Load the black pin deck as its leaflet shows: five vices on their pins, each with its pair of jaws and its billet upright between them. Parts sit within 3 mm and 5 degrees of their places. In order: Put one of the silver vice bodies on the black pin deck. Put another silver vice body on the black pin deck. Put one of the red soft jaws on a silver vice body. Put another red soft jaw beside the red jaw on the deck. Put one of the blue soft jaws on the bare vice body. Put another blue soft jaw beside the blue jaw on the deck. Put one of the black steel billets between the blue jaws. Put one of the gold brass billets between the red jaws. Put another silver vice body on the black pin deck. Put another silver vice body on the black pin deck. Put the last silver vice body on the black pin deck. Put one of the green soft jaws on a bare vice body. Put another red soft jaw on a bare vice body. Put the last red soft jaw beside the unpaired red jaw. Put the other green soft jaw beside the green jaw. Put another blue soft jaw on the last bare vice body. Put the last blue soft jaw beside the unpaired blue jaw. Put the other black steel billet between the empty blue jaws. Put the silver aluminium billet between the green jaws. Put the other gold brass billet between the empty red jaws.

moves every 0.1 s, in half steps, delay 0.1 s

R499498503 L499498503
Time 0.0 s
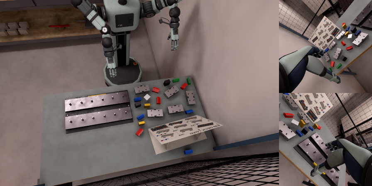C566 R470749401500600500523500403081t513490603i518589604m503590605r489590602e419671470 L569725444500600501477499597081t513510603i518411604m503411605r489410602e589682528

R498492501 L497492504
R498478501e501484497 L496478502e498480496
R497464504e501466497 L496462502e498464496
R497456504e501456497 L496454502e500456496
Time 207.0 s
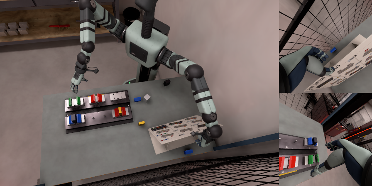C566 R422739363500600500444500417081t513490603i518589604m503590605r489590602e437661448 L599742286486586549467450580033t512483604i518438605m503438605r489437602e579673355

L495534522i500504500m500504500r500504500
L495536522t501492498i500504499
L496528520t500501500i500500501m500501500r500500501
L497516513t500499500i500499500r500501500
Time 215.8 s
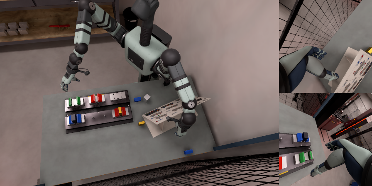C566 R408739364500600500431500427081t513490603i518589604m503590605r489590602e437661446 L567735300494586550479450584070t512502604i517419606m503419605r490419602e544653362

hold
L501510502
L501528497500498500500
L505552493498494501500
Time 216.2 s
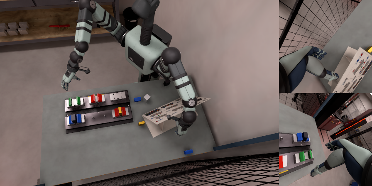C566 R408739366500600500431500427081t513490603i518589604m503590605r489590602e437661447 L568736302494587550479450584070t512502604i517419606m503419605r490419602e544653362

L513570491495486503500
L528584488488472504500
L540588482484460504500
L550586475479450504500
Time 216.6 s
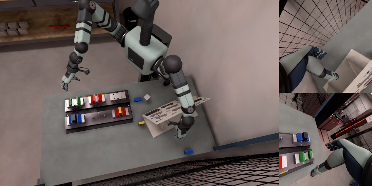C566 R408739365500600500431500427081t513490603i518589604m503590605r489590602e437661447 L571752299485589544468454583070t512502604i517419606m503419605r490419602e546656354

L554578469477444503500
L556568468476440501500
L554558469475440499500
L554552469473440495500
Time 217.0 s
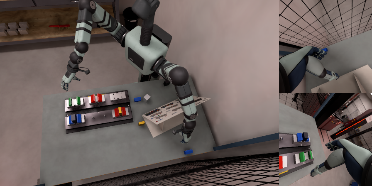C566 R409739365500600500431500427081t513490603i518589604m503590605r489590602e437661447 L582768291471594520437466570070t512502604i517419606m503419605r490419602e554662343

L552548470474440493500
L550548471478440491500
L549548469479438490500
L550548466479438486500
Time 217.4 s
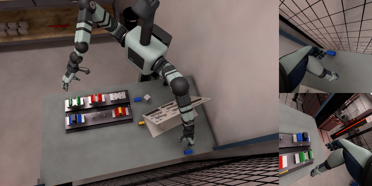C566 R408739365500600500431500427081t513490603i518589604m503590605r489590602e437661447 L593779283474596491411480540070t512502604i517419606m503419605r490419602e557670334

L548548467481440485500
L548552467482440482500
L544552472485444483500
L536554478488454486500
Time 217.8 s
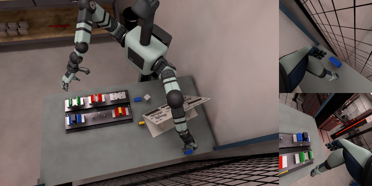C566 R408739365500600500431500427081t513490603i518589604m503590605r489590602e437661447 L604790275494595471400494500070t512502604i517419606m503419605r490419602e554684324

L526554485492468488500
L514542493495484494500
L504526500499494498500
L499510503500498500500
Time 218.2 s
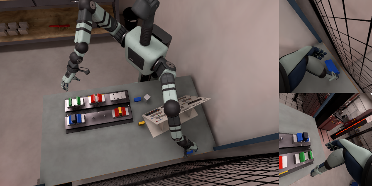C566 R408739365500600500431500427081t513490603i518589604m503590605r489590602e437661447 L610800271506594466402500481070t512502604i517419606m503419605r490419602e554700317

hold
hold
hold
hold
hold
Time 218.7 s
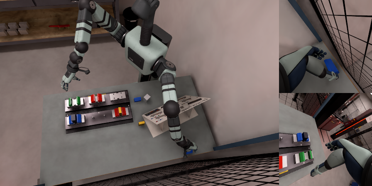C566 R408739365500600500431500427081t513490603i518589604m503590605r489590602e437661447 L610801271507594466402500480070t512502604i517419606m503419605r490419602e554701317

hold
L498496501
hold
hold
hold
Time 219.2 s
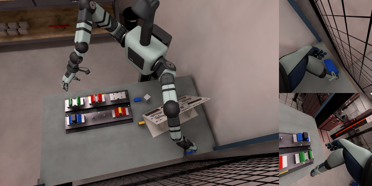C566 R408739365500600500431500427081t513490603i518589604m503590605r489590602e437661447 L609801271507594466402500480070t512502604i517419606m503419605r490419602e554701317

L503504505
L505514506
L505526506500498500500
L502534504t500498500i500501500m500502500r500501500
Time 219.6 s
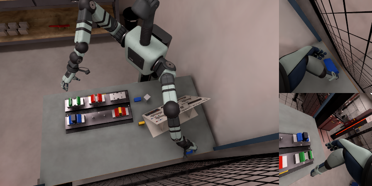C566 R408739365500600500431500427081t513490603i518589604m503590605r489590602e437661447 L610803271507594467402500480070t512502604i517419606m503419605r490419602e554702316

L500530504t500494500i500504500m500505500r500505500
L499520503t500491500i500508500m500509500r500508500
Lt500489500i500510500m500510500r500510500
Lt500495500i500510500m500505500r500504500
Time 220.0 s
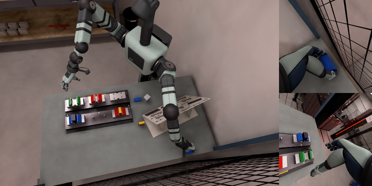C566 R408739365500600500431500427081t513490603i518589604m503590605r489590602e437661447 L610809271507594467402500479058t512496604i517425606m503425605r490425602e555708315

Lt500499500i500504500m500501500r500505500
Lt500492500m500502500
Lt502474496i500510499m500507499
Lt504459489i500520497m500512498
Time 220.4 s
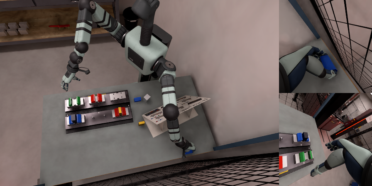C566 R408739365500600500431500427081t513490603i518589604m503590605r489590602e437661447 L610809272507594467402500480053t512493604i517428606m503428605r490431602e555708315

L501486502t504458487i500523496m500514497
L499468503t504458486i500526495m501517497r500502500e487480504
L497442504t503460487r500503500e487456511
L496416504500502500500t503464489i499523496m500515497e491434518
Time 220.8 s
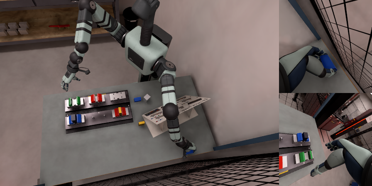C566 R409739365500600500431500427081t513490603i518589604m503590605r489590602e437661447 L610805271507594467402500480050t513490605i518428605m504427605r490432602e554706315

L489398505500508500500t502470493i499519498m500512498e487418529
L480390505500514500500t502476495i499515498m500510498
L465390506500522500500t501482497i500512499m500509499
L451394504500530500500t501485498i500510499m500508499
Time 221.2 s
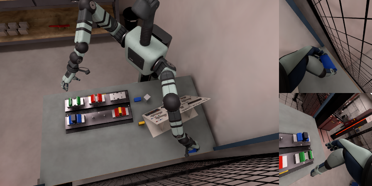C566 R408739365500600500431500427081t513490603i518589604m503590605r489590602e437661447 L607784272504594466401500487050t513491605i518428605m504427605r490434602e551689321

L436408505499540498500t501487499i500509500
L420420506499550498500t501483498i500511499
L408432508500558500500t502476496i499514499m500510498
L402442510500560500500t502466492i499519498m500512498
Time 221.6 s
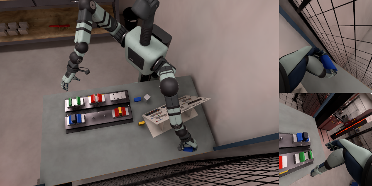C566 R408739365500600500431500427081t513490603i518589604m503590605r489590602e438661447 L591766272494594466402500518051t513492604i518429605m503428606r490434602e545672334

L400450518500562500500t503463490i499521497m500513497
L401452525500560500500i500522496m501514497r500501500
L402452531498558501500
L402454537498558501500t502466491i500521497e493462568
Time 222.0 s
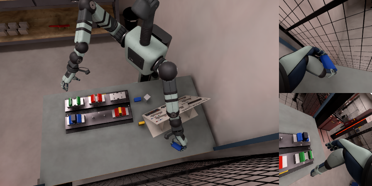C566 R408739365500600500431500427081t513490603i518589604m503590605r489590602e438661447 L570756276481594472419501559050t513491604i517429605m503428605r490435602e541661348

L403454543500558500500t502470493i500518498m500512498e475472566
L404454545500558500500t501474495i499515498m500510498e453484563
L406456549500556500500t501478497i499513499m500509499e448492562
L407458551500554500500t501481497i500512499e472492561
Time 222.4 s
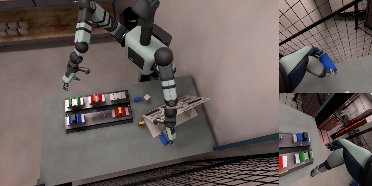C566 R408739365500600500431500427081t513490603i518589604m503590605r489590602e437661447 L549746285471594482450501587050t513491605i517428605m504428605r490435602e536654363

L409460552501554502500t501482498i500511500m500508499e497486557
L418464550503550501500e509488549
L434484542500540500500t501475495i499515498m500510498
L448504530500530500500t502466491i499520497m500513497
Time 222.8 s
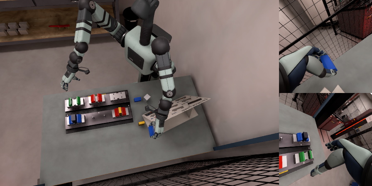C566 R408739366500600500431500427081t513490603i518589604m503590605r489590602e437661447 L530739295467594494485501599051t513492605i518429606m503428606r490435602e533652376

L470518517501518502500t503461488i500523496m500515497
L487522506
L499514503501502502500t503463489i500522496m501514497
Lt502467491i499520497m501513497
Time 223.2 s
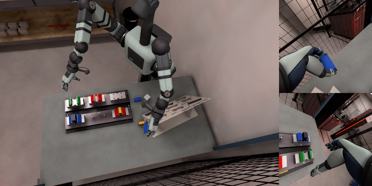C566 R408739365500600500431500427081t513490603i518589604m503590605r489590602e437661447 L524743298466594498496500600050t513491605i518429605m503428605r490435602e533652376

Lt502473494i499516498m500511498
Lt501478497i500513499m500509499
Lt501482498i500511499m500508499
Lt501484498i500510499m500507499
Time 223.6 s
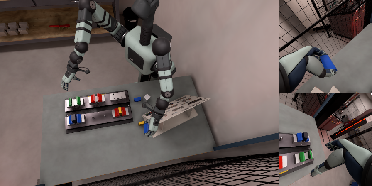C566 R408739366500600500431500427081t513490603i518589604m503590605r489590602e437661447 L525743299465594498496500600051t513491605i517428605m503428605r490435602e534652375

L502500499t501485498i500509499
L502502499t501480497i500511499m500509499
L503500501t502470494i500517498m501512498
Lt503464491i500521497m501514497
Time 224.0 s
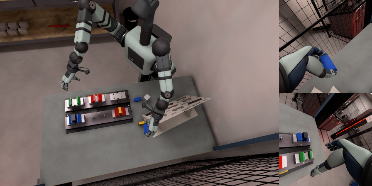C566 R408739365500600500431500427081t513490603i518589604m503590605r489590602e437661447 L525743298466594499496500600051t513492604i517428605m503428605r490435602e534652374

hold
hold
Lt502467491i499520497 B500498500
Lt502469493i499519498m500513498 B500493502
Lt502472494i499517498m500512498 B499484504
